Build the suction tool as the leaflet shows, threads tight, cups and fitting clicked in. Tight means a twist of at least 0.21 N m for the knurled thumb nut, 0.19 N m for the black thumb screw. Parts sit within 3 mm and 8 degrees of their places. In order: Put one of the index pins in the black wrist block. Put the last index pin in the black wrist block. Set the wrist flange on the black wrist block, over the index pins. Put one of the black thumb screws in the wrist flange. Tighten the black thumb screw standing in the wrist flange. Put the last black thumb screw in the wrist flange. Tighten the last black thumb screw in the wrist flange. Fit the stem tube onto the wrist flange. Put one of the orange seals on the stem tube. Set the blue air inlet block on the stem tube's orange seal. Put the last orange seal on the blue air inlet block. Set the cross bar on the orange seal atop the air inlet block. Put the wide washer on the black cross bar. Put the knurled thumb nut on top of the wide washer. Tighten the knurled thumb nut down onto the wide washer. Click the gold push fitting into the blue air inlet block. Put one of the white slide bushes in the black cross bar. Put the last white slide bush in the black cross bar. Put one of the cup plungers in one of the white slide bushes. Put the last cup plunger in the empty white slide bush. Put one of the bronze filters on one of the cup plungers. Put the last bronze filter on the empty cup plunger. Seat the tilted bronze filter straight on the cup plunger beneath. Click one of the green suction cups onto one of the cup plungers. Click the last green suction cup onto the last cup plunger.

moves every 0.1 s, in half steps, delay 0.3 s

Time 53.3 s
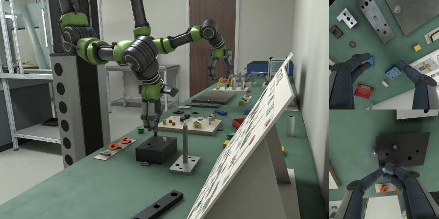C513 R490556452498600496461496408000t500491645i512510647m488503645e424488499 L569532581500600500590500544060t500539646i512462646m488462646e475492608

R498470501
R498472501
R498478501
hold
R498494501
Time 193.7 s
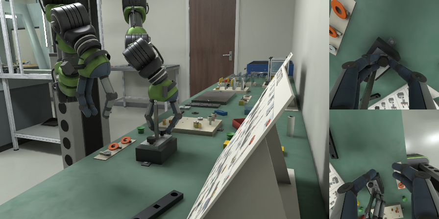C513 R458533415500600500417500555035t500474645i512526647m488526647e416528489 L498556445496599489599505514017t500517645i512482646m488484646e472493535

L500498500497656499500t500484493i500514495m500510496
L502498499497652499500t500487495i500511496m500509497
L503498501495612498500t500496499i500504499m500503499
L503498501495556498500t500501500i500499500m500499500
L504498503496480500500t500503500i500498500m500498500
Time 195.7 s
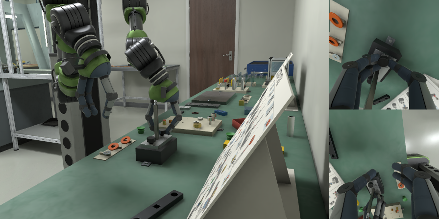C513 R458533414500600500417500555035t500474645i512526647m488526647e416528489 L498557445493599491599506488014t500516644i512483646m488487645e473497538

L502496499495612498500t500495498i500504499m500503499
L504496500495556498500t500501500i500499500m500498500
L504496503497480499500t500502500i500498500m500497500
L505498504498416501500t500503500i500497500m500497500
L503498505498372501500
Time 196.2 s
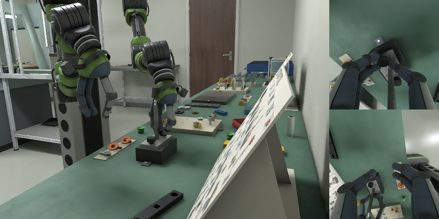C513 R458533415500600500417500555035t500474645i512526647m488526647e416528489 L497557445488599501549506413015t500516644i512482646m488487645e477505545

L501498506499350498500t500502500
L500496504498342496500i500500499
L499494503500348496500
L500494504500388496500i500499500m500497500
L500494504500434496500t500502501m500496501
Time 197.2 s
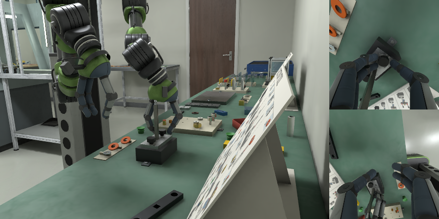C513 R458533414500600500417500555035t500474645i512526647m488526647e416528489 L498556445497599489599505516026t500522645i512478646m488480646e472493535

L498498505t500495500i500504501
L497498506t500495500m500505500
L498498508500502500500t500498500i500501500m500501500
L497498506500510500500t500493497i500506498m500505498
L497498504501550502500t500486494i500511496m500510496
L500498500501594502500t500483492i500513495m500512495
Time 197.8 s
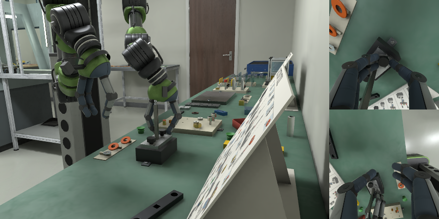C513 R458533414500600500417500555035t500474645i512526647m488526647e416528489 L498556445497599489598505517020t500519646i512481647m488482647e472493535

L500498500500632500500t500484493i500510496m500510496
L500496500497650499500t500484493i500510496m500510496
L498496501497658499500t500483493i500511496m500511496
L497496499497652499500t500487495i500509497m500509497
L500494500496612500500t500495498i500503499m500503499
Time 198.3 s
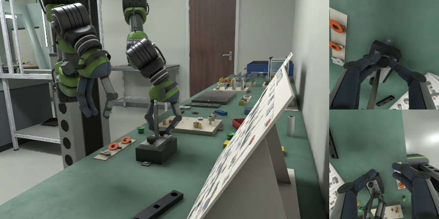C513 R458533415500600500417500555035t500474645i512526647m488526647e416528489 L497557446492599492597506479015t500517644i512484646m488485645e473500540

L500496500496558500500t500501500i500499500m500499500
L502496504496480500500t500502500i500498500m500497500
L500498504497416499500t500503500i500497500m500496500
L501498506499370498500
L500498504499350498500i500498500
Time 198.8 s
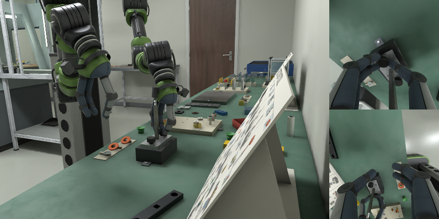C513 R458533414500600500417500555035t500474645i512526647m488526647e416528489 L497557445488599501547506412017t500518645i512483646m488485646e478505545

L502496504499342498500t500501500
L502494504498348496500
L503494505500388496500
L503494505500434496500i500499500m500499500
Li500498500m500498500
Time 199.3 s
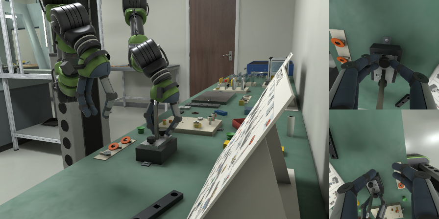C513 R457533415500600500417500555035t500474645i512526647m488526647e416528489 L497557446490599492594507468023t500521645i512481646m488481646e474502542

Lt500501501m500498501
Lm500498501
Lt500501501i500499501
Lt500496500i500503500m500503500
L499500503t500495500i500510500m500510500
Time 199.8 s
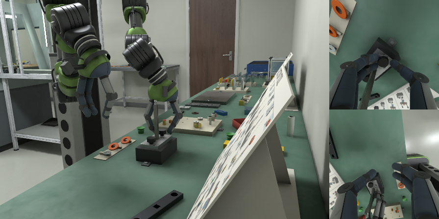C513 R458533415500600500417500555035t500474645i512526647m488526647e416528489 L498556446497599489598505517026t500522645i512479646m488479646e472494535

L500500500500502500500t500494500i500510500
Lt500495500i500505500m500505500
L501500502500510500500t500494498i500504498m500504498
L501502502500548500500t500482492i500514494m500513494
L501502502500594500500t500472485i500522490m500521490
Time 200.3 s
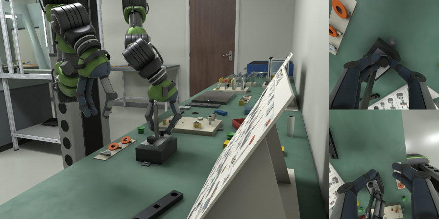C513 R457533415500600500417500555035t500474645i512526647m488526647e416528489 L497556446497599489598505517017t500519646i512484647m488485647e472493535

L500500500500632500500t500478489i500519492m500517493
L500498500498650501500t500476488i500521491m500518492
L500498500497658499500t500474486i500524489m500520491
L500498500497652499500t500471483i500526487m500522489
L501496502495612498500
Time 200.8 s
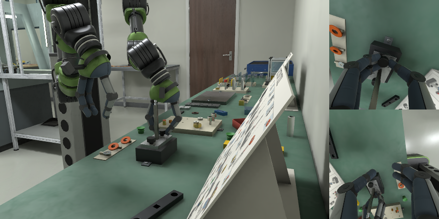C513 R458533415500600500417500555035t500474645i512526647m488526647e416528489 L497557445491599493595507469013t500516645i512484646m488487646e473500540

L501496502495566498500
hold
hold
hold
hold
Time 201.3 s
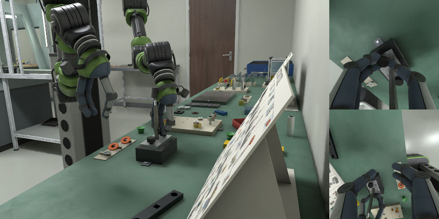C513 R457533414500600500417500555035t500474645i512526647m488526647e416528489 L497557445489599501544506410013t500515644i512484646m488487646e478505545

Lt500478489i500521491m500517493
Lt500492497i500507498m500506498
L502496504500498500500t500501500i500499500m500499500
L502496504500490500500t500502500i500498500m500498500
L500498504500450500500t500503500i500497500m500497500
L501498506500406500500t500499500i500501500m500501500
L499498507500370500500t500503500i500497500m500498499
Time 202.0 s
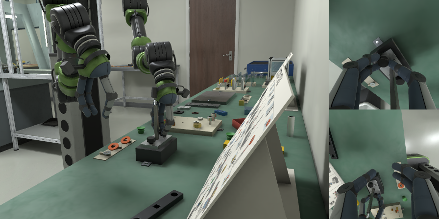C513 R458533415500600500417500555035t500474645i512526647m488526647e416528489 L497557445488599501542505410016t500517645i512482647m488485646e478505545

L501498506499350498500
L500498504498342496500
L500496504498348496500t500498501i500505500m500503501
L502496504500388496500t500492501i500505500m500503501
Li500505500m500503501
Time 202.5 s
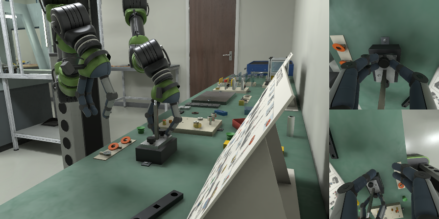C513 R458533415500600500417500555035t500474645i512526647m488526647e416528489 L497557446489599494590507458023t500521645i512479647m488482646e475504543

Lt500503500i500505500m500505500
L498498505500500500500t500495497i500507498m500506498
L497498504500546500500t500482492i500516494m500515494
L501498502500594500500t500470484i500523489m500521489
L500496500500632500500t500468482i500524488m500523489
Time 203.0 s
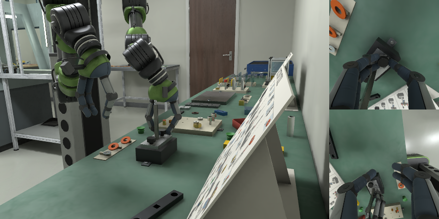C513 R458533414500600500417500555035t500474645i512526647m488526647e416528489 L498557446497599489599505516018t500519646i512482647m488484647e472494535

L500496500500650500500i500525488
L500494500497658499500
L500494500497654499500
L501494502495614498500
L503494501495568498500
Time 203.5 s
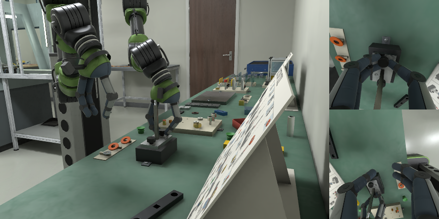C513 R458533414500600500417500555035t500474645i512526647m488526647e416528489 L497557445489599495586507450013t500516644i512484646m488488646e474502542

L504494503
Lt500471484i500527487m500520490
hold
hold
Lt500477489i500522491m500515493
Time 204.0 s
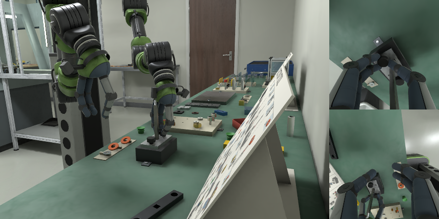C513 R457533414500600500417500555035t500474645i512526647m488526647e416528489 L497557445488599501543506410012t500515644i512483646m488489645e478505545

Lt500492497i500508498m500505498
L505494504497500499500t500501500i500499500m500499500
Lt500502500i500498500m500498500
L505496504t500503500i500497500m500497500
L505498504500500500500t500503500i500497500m500497500
L503498505t500508501i500495500m500490500
L502498504500490500500t500506501m500489500
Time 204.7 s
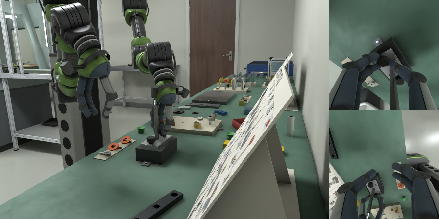C513 R457533415500600500417500555035t500474645i512526647m488526647e416528489 L497557445488599500543505410017t500518644i512481647m488486646e478505546

L498498505500452500500m500490500
L497498506500408500500t500499500i500501499m500499500
L497498506500372500500t500499500m500503500
L498496505499352498500
L500498504499344498500i500501500
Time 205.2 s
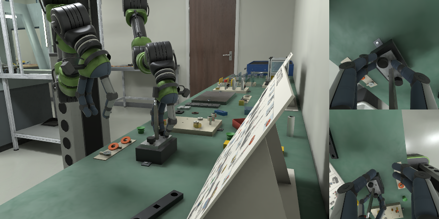C513 R458533415500600500417500555035t500474645i512526647m488526647e416528489 L498557445488599500549506413033t500525645i512476647m488474647e478505546

L500496504500348496500t500497500i500503500m500504500
L502496504500388496500t500489500i500511500m500511500
Lt500497500i500502500m500502500
Lt500488495i500509497m500510497
L500496504500500500500t500479489i500516493m500516493
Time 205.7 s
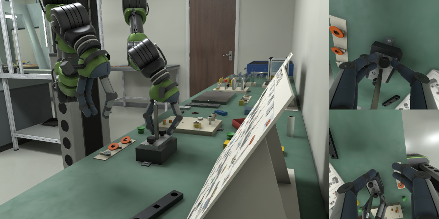C513 R457533415500600500417500555035t500474645i512526647m488526647e416528489 L497557446492599490599507488028t500523645i512478646m488478646e473499539

L499496503500546500500t500472484i500523489m500522489
L500494500500594500500t500476487i500520491m500519491
L499494498500632500500t500474487i500522491m500521491
L499494498498652501500t500473486i500523490m500521491
L498494501497660499500
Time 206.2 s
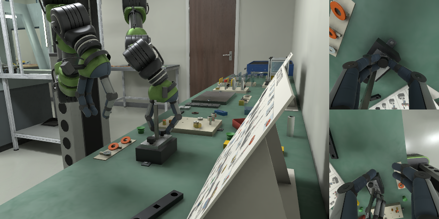C513 R458533414500600500417500555035t500474645i512526647m488526647e416528489 L498557446496599489599505514014t500516643i512484645m488485645e472495536

L499496503496654497500i500526488m500517492
L503494505495614498500i500527487m500511494
L506494506495568498500i500528487m500507496
Li500530485m500503498
hold
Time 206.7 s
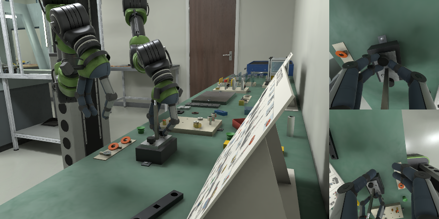C513 R457534414500600500417500555035t500474645i512526647m488526647e416528489 L496557444488599499566507426009t500515643i512482646m488494643e476504544

Li500531484m500502499
L511496508
hold
Lt500481491i500525489m500501500
Lt500494498i500509498
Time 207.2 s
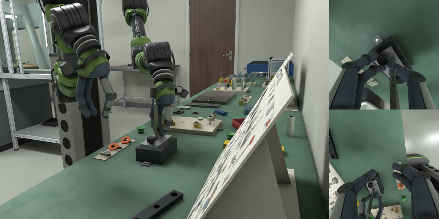C513 R457533414500600500417500555035t500474645i512526647m488526647e416528489 L496557444488599501542506410007t500513643i512480647m488497641e478505545

Lt500501500i500499500m500499500
Lt500502500i500498500m500498500
Lt500503500i500497500m500496500
Lt500503500i500497500m500495500
Lt500509501i500495500m500482503
Li500497500m500476504
Lt500507501i500499499m500473504
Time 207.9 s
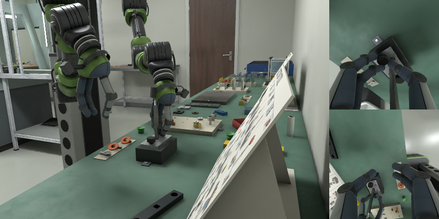C513 R457533414500600500417500555035t500474645i512526647m488526647e416528489 L496557444488599500542505409013t500517643i512477647m488496642e478505545

Lt500503501m500478502
L499498503500496500500t500502501m500495501
L496498502500470500500m500504501
L496498502500442500500m500508500
L498498505500418500500
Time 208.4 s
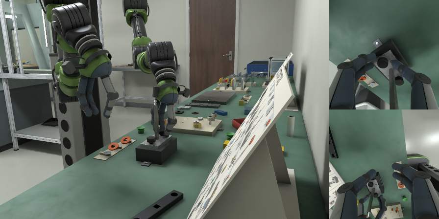C513 R458533415500600500417500555035t500474645i512526647m488526647e416528489 L498556445488599500542505409038t500526645i512474646m488467646e478505546

L499498507499408498500m500503500
L501498506499404498500
L502496504499404498500
L499496503499402498500
L499494503499408498500
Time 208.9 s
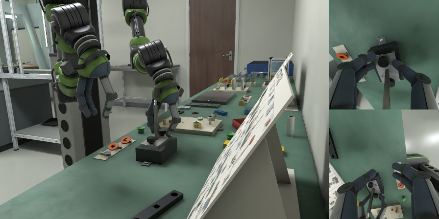C513 R458533415500600500417500555035t500474645i512526647m488526647e416528489 L497557445489599496576506435035t500526645i512474646m488474646e476505545

L498490505499432498500
L500480504
L502470504500484500500
L502464504
L501470502
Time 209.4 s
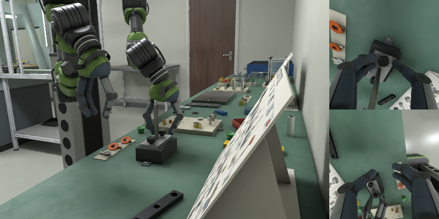C513 R458533414500600500417500555035t500474645i512526647m488526647e416528489 L497556445494599490599505488035t500526645i512474646m488475647e473500540

hold
hold
hold
hold
L513494527500498500500
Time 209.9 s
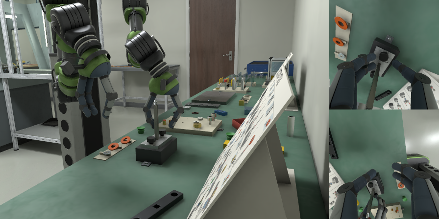C513 R458533415500600500417500555035t500474645i512526647m488526647e416528489 L498551445494599490600505492035t500526645i512474646m488475647e473498539

L525490555500496500500
L536484587500492500500
L544478610500490500500
L551476627500486500500
L557476635502484499500
L557478639502484499500
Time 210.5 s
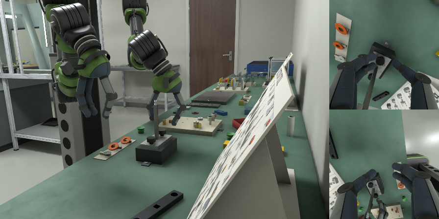C513 R458533414500600500417500555035t500474645i512526647m488526647e416528489 L501550451494599490600505494035t500526645i512474646m488475647e474504543

L558478641502482499500
L560478645501482502500
L561476647501482502500
L561478647501480502500
L561478647502480499500
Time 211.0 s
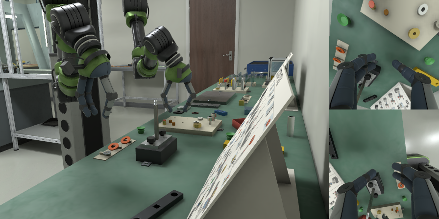C513 R458533415500600500417500555035t500474645i512526647m488526647e416528489 L512546477496599489600505504035t500526645i512474646m488475647e476519561

L560474645499480498500
L560470645496480497500
L558470641495482496500
L557474639495482496500
L557476639495482496500
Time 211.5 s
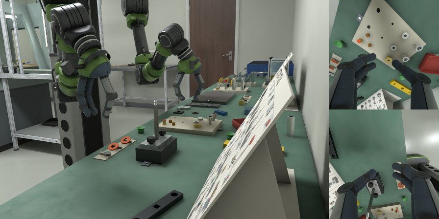C513 R458533415500600500417500555035t500474645i512526647m488526647e416528489 L524541505497599488598505517035t500526645i512474646m488475647e478527578

L557476639497484495500
L555476634501486497500
L550478621504488500500
L541482601507490505500
L531486579508492507500
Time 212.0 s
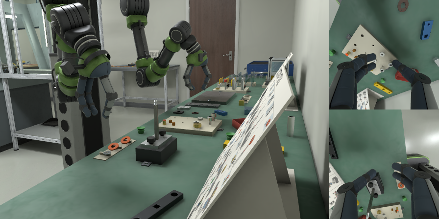C513 R458533415500600500417500555035t500474645i512526647m488526647e416528489 L536536532501599484596504529035t500526645i512474646m488475647e478532592

L520492553
L511496528506498503500
hold
L500498504
hold
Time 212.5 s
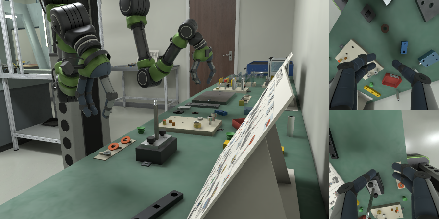C513 R458533415500600500417500555035t500474645i512526647m488526647e416528489 L544533551499599487593505536035t500526645i512474646m488475647e480533597

hold
B501498501
B503492502
B507482505
B511473508
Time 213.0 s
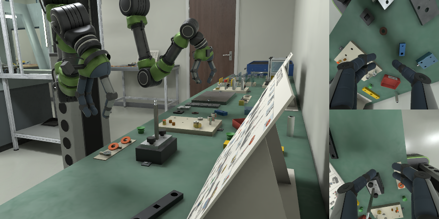C513 R458533415500600500417500555035t500474645i512526647m488526647e416528489 L544533552499599489593505536035t500526645i512474646m488475647e480532597

B515464511
B518456513
B521449515
B523444516
B525440517
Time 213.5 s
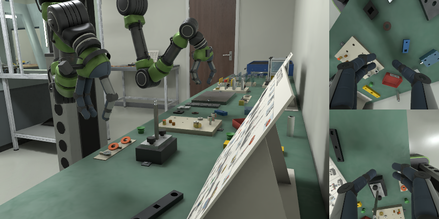C513 R459533405500600500415500553035t500474645i512526647m488526647e416528477 L543533544499599488592505538035t500526645i512474646m488475647e478532587

B527438519
B528436519
B527435519
B526436519
B525440518
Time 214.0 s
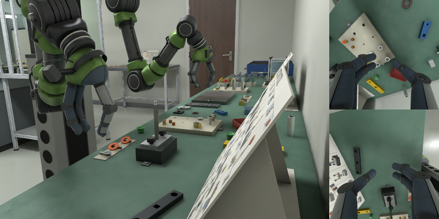C513 R464533376500600500412500548035t500474645i512526647m488526647e416528446 L538533520500599489590505543035t500526645i512474646m488475647e471532559

B524444517
B521449515
B519455513
B515463511
B512471509
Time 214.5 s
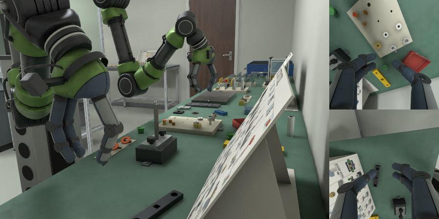C513 R471534344500600500409500542035t500474645i512526647m488526647e419528411 L536533493501599489587505549035t500526645i512474646m488475647e466532528

B508481506
B504490503
hold
hold
hold
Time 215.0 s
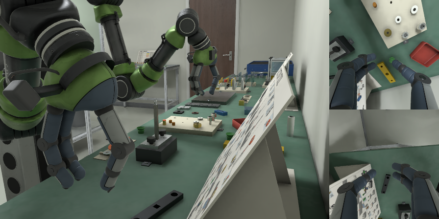C513 R476534327500600500408500539035t500474645i512526647m488526647e421528392 L535533478501599489585505553035t500526645i512474646m488475647e464532511

hold
hold
hold
hold
hold
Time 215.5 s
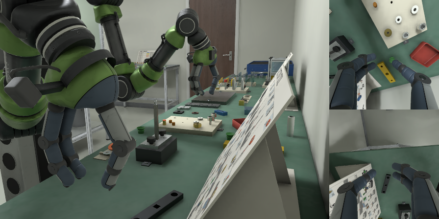C513 R476533327500600500408500538035t500474645i512526647m488526647e421528391 L535533478501599489585505553035t500526645i512474646m488475647e464532510

L503500503
L525504500499500498500
L552508498499498496500t500503500i500498500m500497500
L587514496500498500500
L611520492503498503500
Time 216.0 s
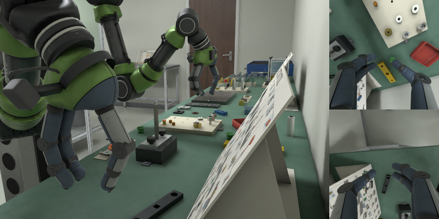C513 R476533327500600500408500538035t500474645i512526647m488526647e421528391 L535533478501599489585505553035t500526645i512474646m488475647e464532510

L629522491506496505500m500499500
L637520490506496505500
L641522489505494503500
L641524489505494503500
L642526491504494501500
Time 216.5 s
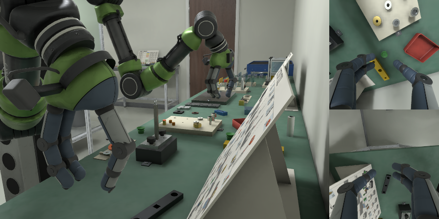C513 R476533327500600500408500538035t500474645i512526647m488526647e421528391 L551536476500600490584506554040t500529645i512472646m488472647e475529506

L643524495504494501500
L645522494504496501500
L644520492504496501500
L634522491504496501500
L617526492
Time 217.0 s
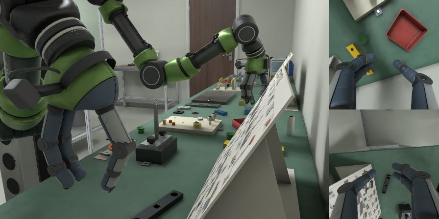C513 R476533327500600500408500538035t500474645i512526647m488526647e421528391 L580541474497600494582506557040t500529645i512472646m488472647e494518500

L584532494
L556534499
L528526502
hold
L503504501
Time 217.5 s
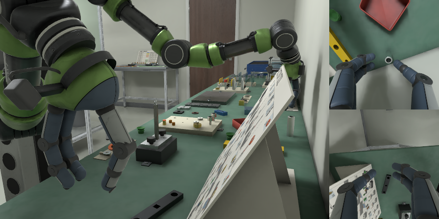C513 R477533327500600500408500538035t500474645i512526647m488526647e421528391 L605546473495600497580506559040t500529645i512472646m488472647e513500495

hold
hold
hold
hold
hold
L498498501
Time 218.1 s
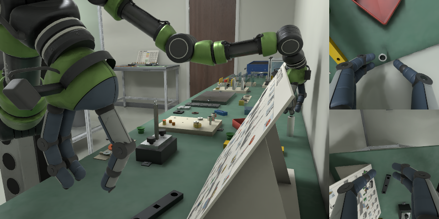C513 R476533327500600500408500538035t500474645i512526647m488526647e421528391 L609550472496600497580505559040t500529645i512472646m488472647e516496495

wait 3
L495512504500498500500
L493524504
L493536504501498502500
L495538504
L496532501
L496526501
L496516501
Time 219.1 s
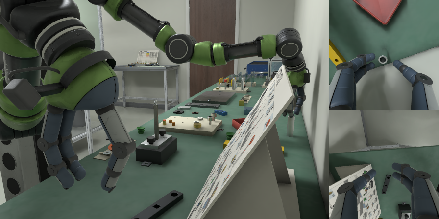C513 R476533327500600500408500538035t500474645i512526647m488526647e421528391 L608553473496600497580505560040t500529645i512472646m488472647e516497495

hold
hold
Lt500496500i500504500m500504500
Lt500495500m500505500
Li500504500m500505500
